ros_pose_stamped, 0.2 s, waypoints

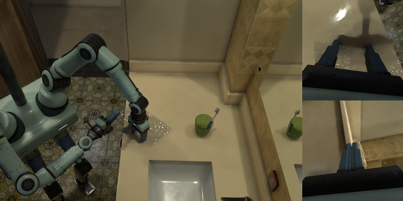R 150 339 785, -14 99 7, 0 -7 100, 2. L 333 326 797, 0 -4 -100, -100 0 0, 60. Camera 918 -158 1961, -46 45 -77, 69 73 1
right_pose: {position: {x: 0.1503, y: 0.3388, z: 0.7848}, orientation: {x: 0.049, y: -0.681, z: -0.729, w: 0.048}}
right_gripper: {position: 0.0019}
left_pose: {position: {x: 0.3325, y: 0.3260, z: 0.7971}, orientation: {x: 0.708, y: -0.706, z: 0.014, w: 0.015}}
left_gripper: {position: 0.0600}

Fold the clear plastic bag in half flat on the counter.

right_pose: {position: {x: 0.1506, y: 0.3391, z: 0.7845}, orientation: {x: 0.030, y: -0.685, z: -0.725, w: 0.066}}
right_gripper: {position: 0.0008}
left_pose: {position: {x: 0.3318, y: 0.3249, z: 0.7940}, orientation: {x: 0.707, y: -0.707, z: 0.014, w: 0.017}}
left_gripper: {position: 0.0602}
